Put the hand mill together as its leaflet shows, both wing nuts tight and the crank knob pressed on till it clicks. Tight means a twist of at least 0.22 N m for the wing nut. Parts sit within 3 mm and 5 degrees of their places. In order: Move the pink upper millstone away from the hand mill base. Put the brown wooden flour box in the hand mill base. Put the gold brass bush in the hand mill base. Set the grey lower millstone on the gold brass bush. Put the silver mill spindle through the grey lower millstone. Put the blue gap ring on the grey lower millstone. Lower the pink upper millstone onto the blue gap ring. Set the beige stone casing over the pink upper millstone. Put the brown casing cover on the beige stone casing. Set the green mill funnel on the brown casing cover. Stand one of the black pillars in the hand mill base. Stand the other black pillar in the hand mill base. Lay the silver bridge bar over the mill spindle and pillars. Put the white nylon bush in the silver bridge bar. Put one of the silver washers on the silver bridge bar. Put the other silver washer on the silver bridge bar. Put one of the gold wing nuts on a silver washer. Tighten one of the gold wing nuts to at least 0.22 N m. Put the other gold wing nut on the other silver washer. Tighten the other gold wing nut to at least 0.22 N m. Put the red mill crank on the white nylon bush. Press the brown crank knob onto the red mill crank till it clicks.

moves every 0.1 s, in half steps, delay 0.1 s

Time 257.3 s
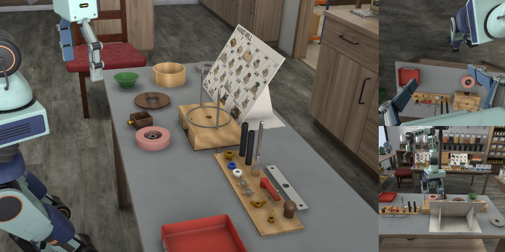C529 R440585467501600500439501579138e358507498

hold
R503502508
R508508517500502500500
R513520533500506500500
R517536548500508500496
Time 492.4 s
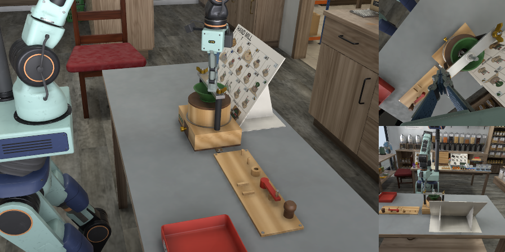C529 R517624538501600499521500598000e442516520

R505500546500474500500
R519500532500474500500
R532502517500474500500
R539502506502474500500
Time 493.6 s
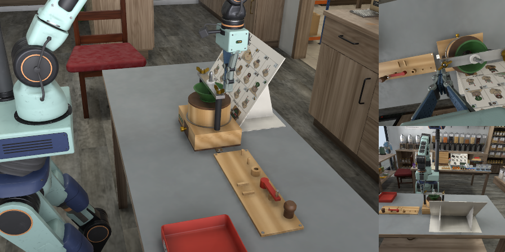C529 R529624537500600500463500593000e452522519

R468500481500474500500
R462500484500474500500
R461500494500474500500
R469502511498474500500
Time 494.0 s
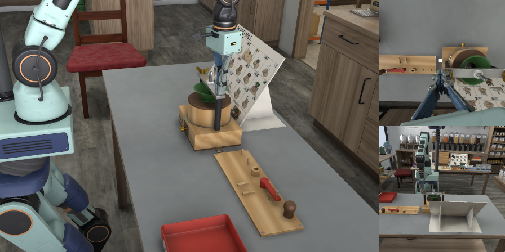C529 R523624533501600500445500584000e447518515

R472502525498474502500
R475502533500474502500
R480500536500474502500
R498500536500474500500
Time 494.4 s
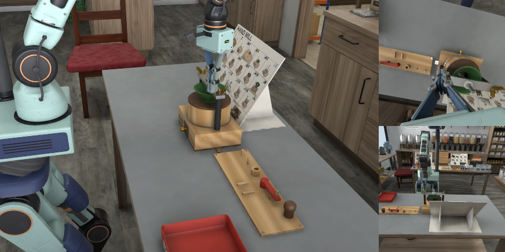C529 R517625539501600499428501570000e443516515

R518500534500474500500
R525498532502474502500
R529498531502474500500e522516516
R532500513502474500500
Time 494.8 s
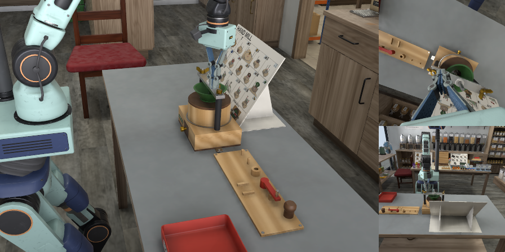C529 R521624545500600500417501556000e446518517

R534500494500474500500
R538500482500474498500
R538500480500474498500
R523500471500474500500
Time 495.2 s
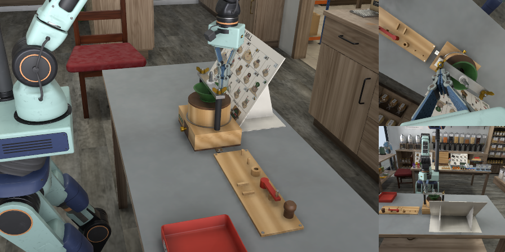C529 R529624544501600500408501539000e451521518

R508500465500474500500
R498500462500476500500
R494500460500476500500
R481500468500474500500
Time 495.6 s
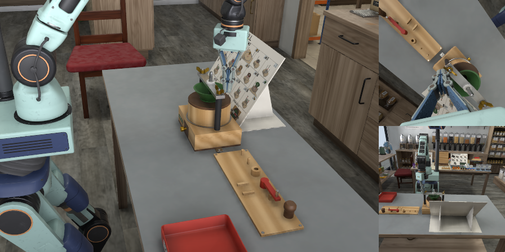C529 R531625537500600500402500520000e453522514

R468500481500474500500
R463500492500474500500
R462500498500474500500
R463498510500474500500
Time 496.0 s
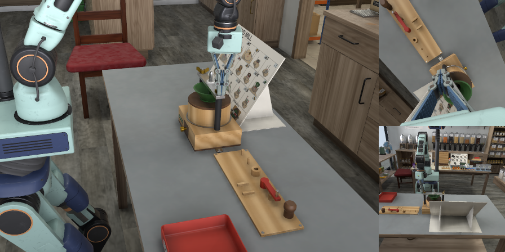C529 R525625534501600501400501501000e449518510

R470498521498474500500
R481500530498474500500
R489500533500474502500
R495492527500474502500
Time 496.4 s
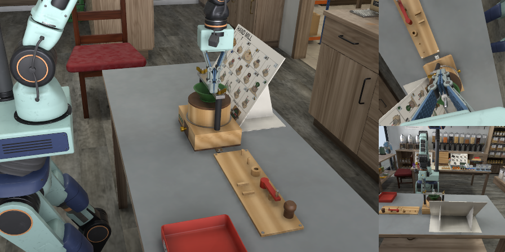C529 R519624538501600500402501481000e445516510

R501482514500474500500
R500476502502474500500
R502478498502474500534
R512478497500474500500
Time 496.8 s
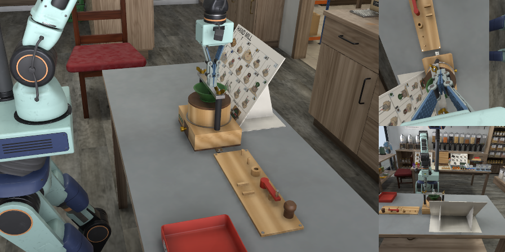C529 R519620541501600501407501462000e445515510

R522480496500474500500
R526486497500474500500
R526492497500478500500
R518498500500486500500
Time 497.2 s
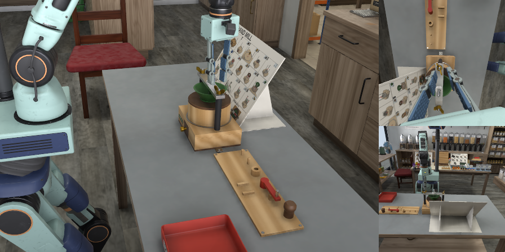C529 R523617541501600501417501445034e446516508

hold
hold
hold
R500518502500496500500
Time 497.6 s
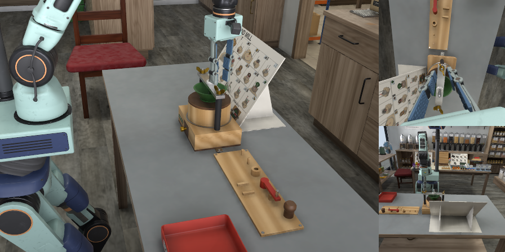C529 R525617541501600501419501441034e448517508

R500536502500490500500
R500544500500488500500
R500536500500490500500
R498522500
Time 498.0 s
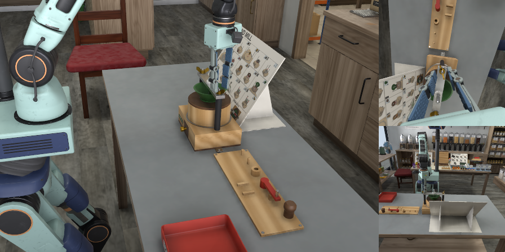C529 R525624541500600501423501436034e450519508

R500508500500498500500
hold
R500498500500500500466
hold
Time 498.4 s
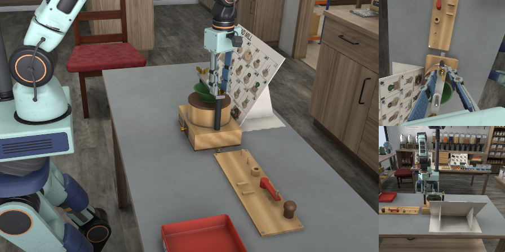C529 R525626541500600501424501435034e451519508

hold
hold
hold
hold
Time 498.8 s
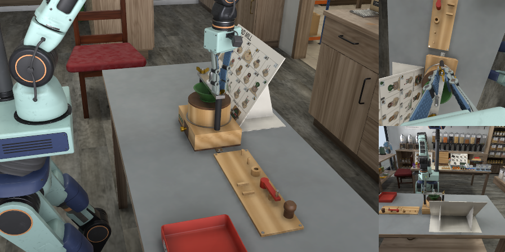C529 R525626541500600501424500435017e451519508

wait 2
R502500500500542500500
R502500500500584500500
R502500500500598500500
R502500500500600500500
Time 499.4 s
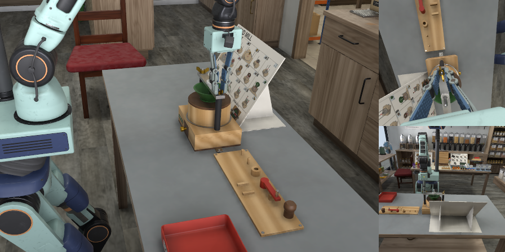C529 R525626540500600501405500469017e451519510

R502500500500602500500
R502500498498602500500
R502500500498600500500
R502502500500600500500
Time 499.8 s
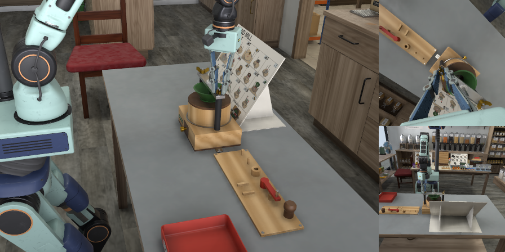C529 R525626540500600500410500543017e449519514

R502502500500600498500
R502502500500600498500
R500502500500602500500
R500500500500598500500
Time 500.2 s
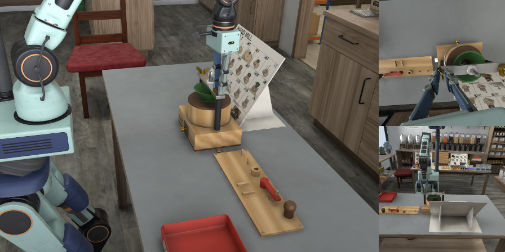C529 R524626539501600500463500593017e448519519

R500500500500600500500
R500500500500600500500e491504527
R500500500500602500500
R500500502500596500500
